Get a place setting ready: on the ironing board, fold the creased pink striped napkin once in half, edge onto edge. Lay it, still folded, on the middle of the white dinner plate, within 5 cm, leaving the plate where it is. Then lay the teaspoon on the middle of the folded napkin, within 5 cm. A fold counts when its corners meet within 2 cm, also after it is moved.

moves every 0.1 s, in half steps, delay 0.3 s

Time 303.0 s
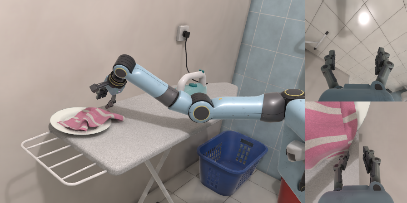C522 R464625531467582548437443554040e557607506 L542708379500600500508500400104e618674384

hold
hold
hold
R500502497
R499506496497500500500
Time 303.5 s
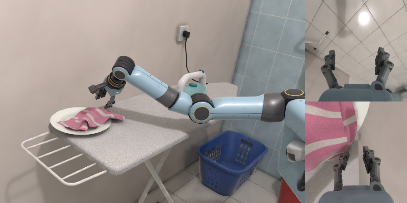C522 R464625532467581548438443553040e557608506 L542708379500600500508500400104e618674384

R499508496
R500506500
R501508502
R501508502
R501508502
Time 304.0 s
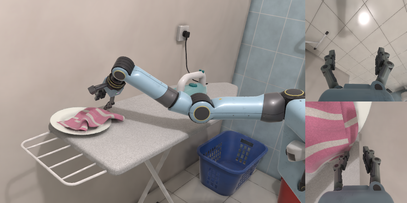C522 R464627531467582547438443554040e557608506 L542708379500600500508500400104e618674384

R501508502
R501510502
R503510500
R503508500
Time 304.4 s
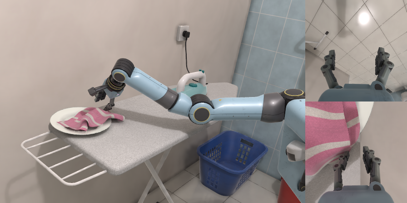C522 R464628531467582547438443554040e557609506 L542708379500600500508500400104e618674384

R503508500
R500498500
hold
hold
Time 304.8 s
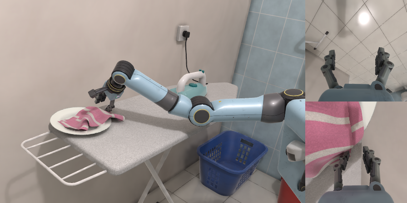C522 R464630531467582547438443554040e557611506 L542708379500600500508500400104e618674384

hold
hold
hold
hold
hold
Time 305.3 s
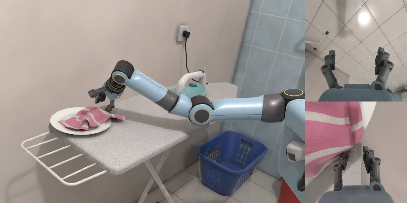C522 R464630531467582547438443554040e557610506 L542708379500600500508500400104e618674384

R501500502
R503500503
R504500505503500500500
R504500505
R505500503500500500500
R507500505499500498500
R505500506
R505500506
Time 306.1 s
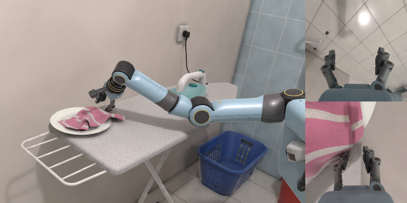C522 R464630532467581548438443554040e557612506 L542708379500600500508500400104e618674384

R505500506499500498500
R505500506
R505500506499500498500
R507500505
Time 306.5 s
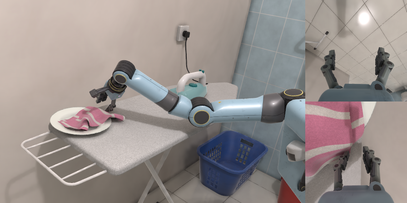C522 R465630533467582547437444554040e558613507 L542708379500600500508500400104e618674384

R507498505
R504500505499500498500
R504500505
hold
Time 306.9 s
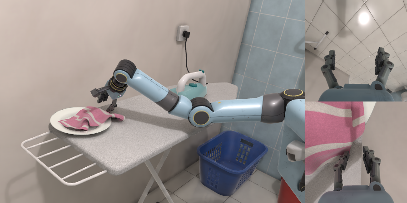C522 R466630534468582547437444554040e558614508 L542708379500600500508500400104e618674384

hold
hold
R501498502
R504500505500500497500
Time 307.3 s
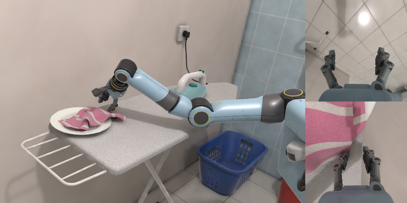C522 R467630535468583546437445555040e558614509 L542708379500600500508500400104e618674384

R505500506499500496500
R505500506497500497500
R505500506497500497500
hold
hold
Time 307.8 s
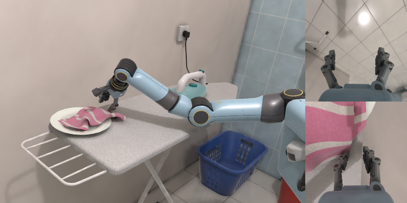C522 R467630536470584546436447555040e558613509 L542708379500600500508500400104e618674384

hold
R503482500
R502466499
R496458493497498503500
R490464482495496504500
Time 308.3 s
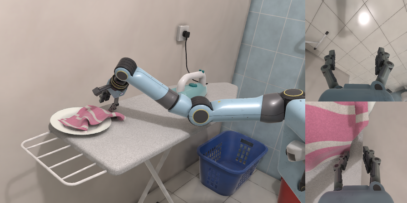C522 R468630536471584545435448556040e557612510 L542708379500600500508500400104e618674384

R480476467491494508500
R471486454488492510500
R468494451485490510500
R473494457487490509500
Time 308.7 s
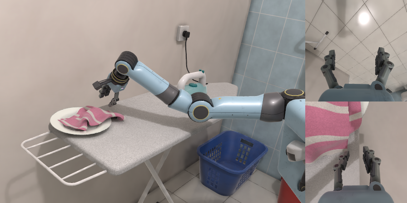C522 R466623534469585543435448556040e557606509 L542708379500600500508500400104e618674384

R485494473492494507500
hold
hold
hold
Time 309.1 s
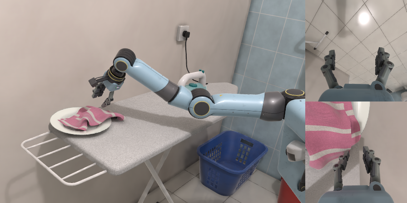C522 R461622525461586533435449556040e556603507 L542708379500600500508500400104e618674384

hold
hold
R497504497498498501500
R493508495500498503500
R492510494500498503500
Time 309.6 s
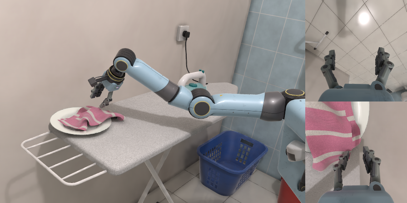C522 R460622524460586533435449556040e556603507 L542708379500600500508500400104e618674384

R493508492500498503500
R495506491498498504500
R494506490500498506500
R494504490
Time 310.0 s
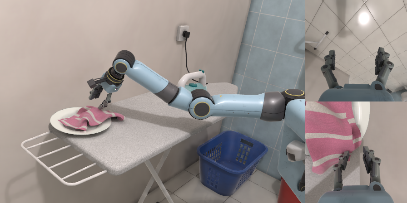C522 R459623523458585532435448555040e556604506 L542708379500600500508500400104e618674384

R494502490500498503500
R494500490498498504500
R491502489498498504500
R491502489500498503500
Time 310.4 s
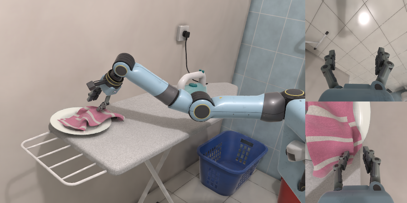C522 R457624521455584531436446555040e556606506 L542708379500600500508500400104e618674384

R492500491500498503500
R492500491500498506500
R491500492
R491502489500498503500
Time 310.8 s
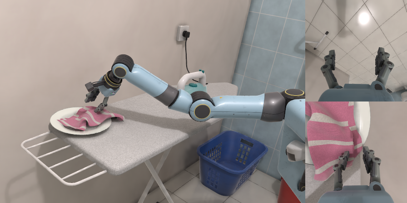C522 R455625519453583530437445554040e556605505 L542708379500600500508500400104e618674384

R492500491500498503500
R492502491500498506500
R492500491
R491502489500498503500
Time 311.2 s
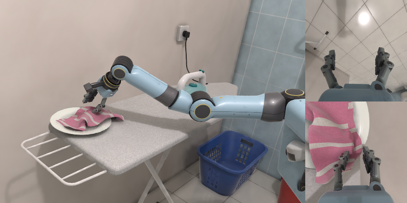C522 R454625517451582529437443554040e556605504 L542708379500600500508500400104e618674384

R491502489500498503500
R492504491500498503500
R493506492498498504500
R493506492500498506500
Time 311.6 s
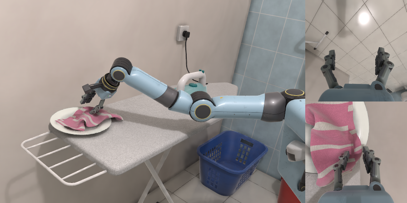C522 R452626515449581528438442553040e556605503 L542708379500600500508500400104e618674384

R493508492
R492506491500498503500
R493504492500498503500
R498502494
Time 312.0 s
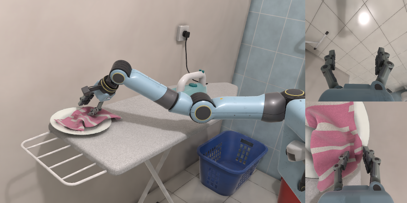C522 R450628514446580528439441553040e557606502 L542708379500600500508500400104e618674384

hold
hold
hold
R503496503
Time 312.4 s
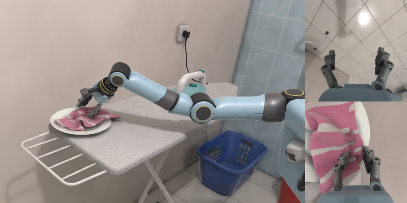C522 R449628512445579527439440552040e557606502 L542708379500600500508500400104e618674384

R502494506500502500500
R505494509499502498500
R507494508500502497500
R508494506
R505492503500502497500
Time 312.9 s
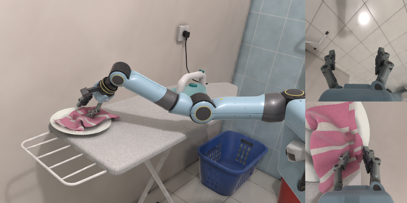C522 R450628513446579527440440553040e557606502 L542708379500600500508500400104e618674384

R507492505500502497500
R505492506500502497500
hold
R501498502
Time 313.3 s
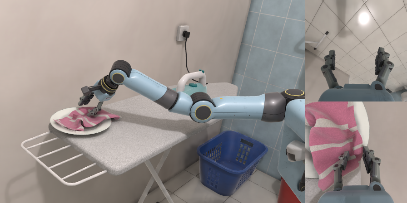C522 R451626514448580528439441553040e556605503 L542708379500600500508500400104e618674384

hold
hold
R502480499
R503462503
R510454515503502497500
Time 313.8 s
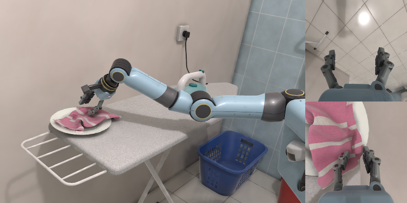C522 R451626515448581529439442553040e556604503 L542708379500600500508500400104e618674384

R519468534506504495500
R530488556510508494500
R539500575515512493500
R544508581515514490500
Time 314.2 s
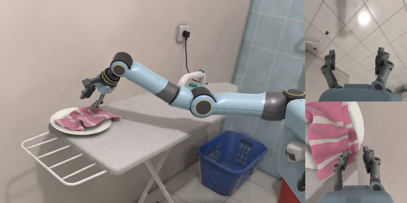C522 R453619518450581531438442553040e556601504 L542708379500600500508501400104e618674384

R541510575513512491500
R530520556510510494500
R516530534508506493500
R505522515
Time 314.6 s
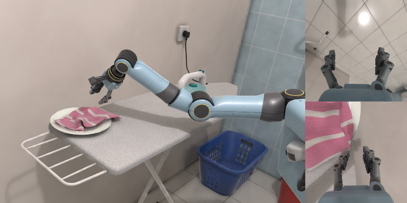C522 R461620532457580542439440552040e557608509 L542708379500600501508501400104e618674384

R501508504
hold
hold
hold
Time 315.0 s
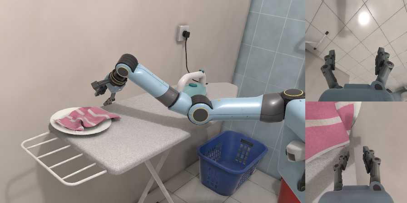C522 R462624537460580545439440552040e557611510 L542708379500600500508500400104e618674384

R502502499
R500504497500500503500
R499508496
R499508496
R499508496
R499506496
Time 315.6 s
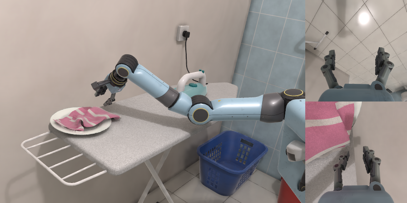C522 R462625536460579545440440552040e558613510 L542708379500600500508500400104e618674384

R499506496
R497506497
R497506497
R499506498
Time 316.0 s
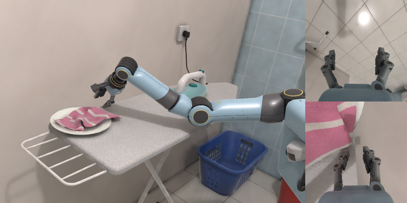C522 R462627536460579545440440552040e558613509 L542708379500600500508500400104e618674384

R500506497
R502508499
R502508499
R500508500
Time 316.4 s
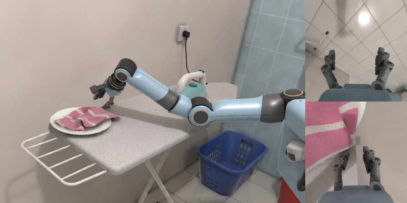C522 R461629535460579545440440552040e558613509 L542708379500600500508500400104e618674384

R500508500
R501508502
R500498500
hold
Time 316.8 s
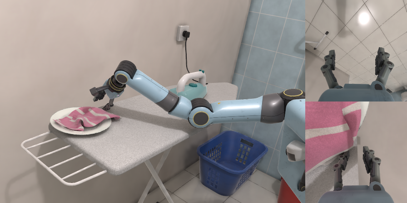C522 R461630535459579545440439552040e558614509 L542708379500600500508500400104e618674384

R500496500
hold
hold
hold
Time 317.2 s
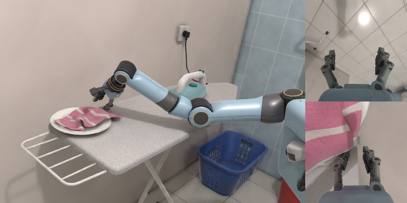C522 R461630535460579545440440552040e558614509 L542708379500600500508500400104e618674384

R501500502
R501500502500502500500
R501502502
R505502503500500497500
R507502505499500496500
R508502506496500495500
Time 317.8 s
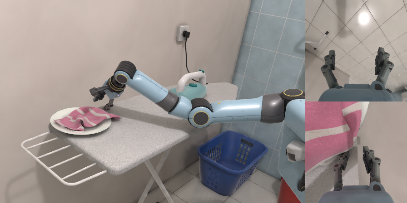C522 R461630535460579546440440553040e558614509 L542708379500600500508501400104e618674384

R508500506
R509500508497500497500
R509500508499500496500
R508502506499500496500
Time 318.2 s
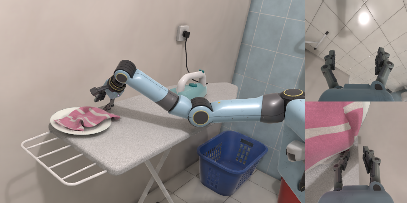C522 R463630536462581544439442554040e558614510 L542708379500600500508500400104e618674384

R508502506497500497500
R510500505497500497500
R508500506496500495500
R508500503
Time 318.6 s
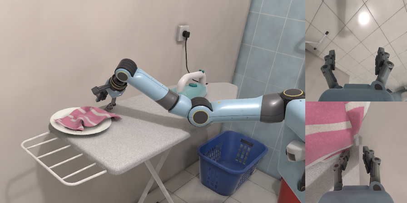C522 R464631537464583543437445555040e558614511 L542708379500600500508501400104e618674384

R508502506497500497500
R508502506497500497500
R508500506
R505500503
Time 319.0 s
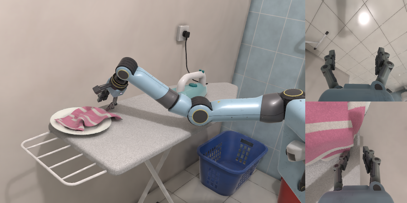C522 R466631538466584541436447555040e558614512 L542708379500600500508500400104e618674384

hold
R501500502499500498500
hold
hold
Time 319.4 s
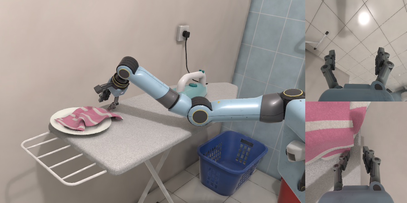C522 R467631539467585541436448556040e558614513 L542708379500600500508500400104e618674384

R500486500504502502500
R499472498507502502500
R495464494507502502500
R490468488506502500500
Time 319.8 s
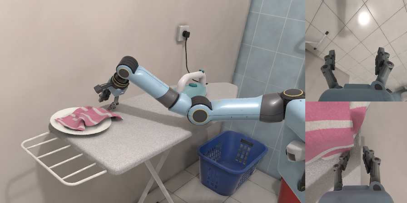C522 R467630539467585541436448556040e558613513 L542708379500600500508500400104e618674384

R483480483507502502500
R479490479507502502500
R479500479507502502500
R483506483504502502500
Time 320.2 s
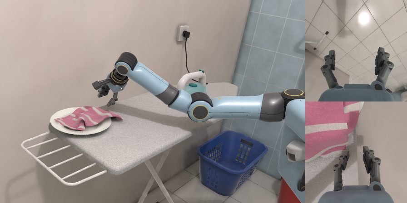C522 R464625536467583546437445554040e557607510 L542708379500600500508500400104e618674384

R490508488
R495502497501500502500
hold
hold
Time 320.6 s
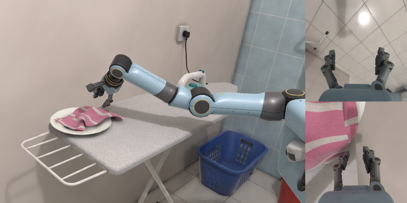C522 R461626533467581548438443554040e556601507 L542708379500600500508500400104e618674384

hold
R503502500
R503504500498500501500
R503506500
R501506502
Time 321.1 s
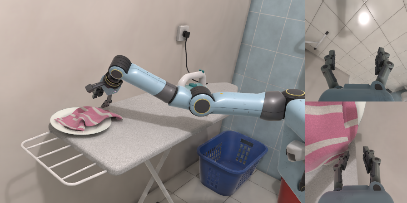C522 R461626533467581549438442553040e556602507 L542708379500600500508500400104e618674384

R501508502
R501508502
R500508500
R500506500
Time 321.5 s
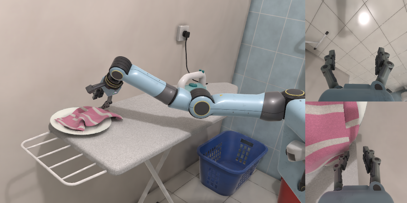C522 R461627533466581548438443554040e556604507 L542708379500600500508500400104e618674384

R502508499
R503508500
R500508500
R500506500
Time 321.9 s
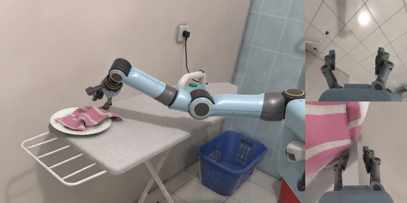C522 R461629533466581548438442554040e556605507 L542708379500600500508500400104e618674384

R500506500
R500500500
hold
hold
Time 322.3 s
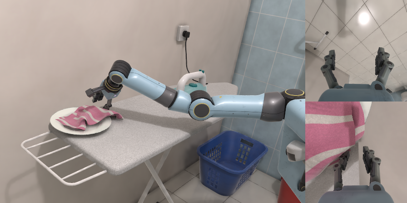C522 R461630533466581548438442554040e556606507 L542708379500600500508500400104e618674384

hold
hold
hold
hold
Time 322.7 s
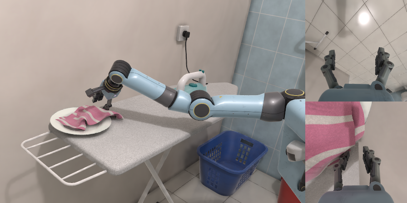C522 R461630533466581548438443554040e556605507 L542708379500600500508500400104e618674384

R503498500500498500500
hold
R503500503
R507500505499500498500
R508502506
R510502505497500497500
R508502503
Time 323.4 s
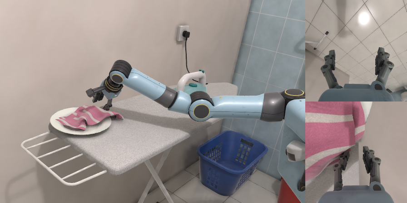C522 R461630534466581547438443553040e557607507 L542708379500600500508500400104e618674384

R510500505499500496500
R510500505
R510500505497502497500
R508502503
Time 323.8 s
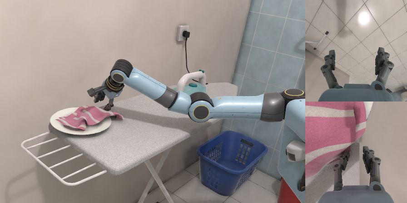C522 R463630535468582546437445554040e557608508 L542708379500600500508500400104e618674384

R508500503499500498500
R508500503500500497500
R510500505499500496500
R510502505
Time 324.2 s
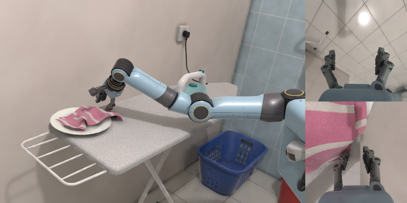C522 R464630535469583546436446555040e557609509 L542708379500600500508500400104e618674384

R508502506499500498500
R505502503499500498500
R503500503
hold
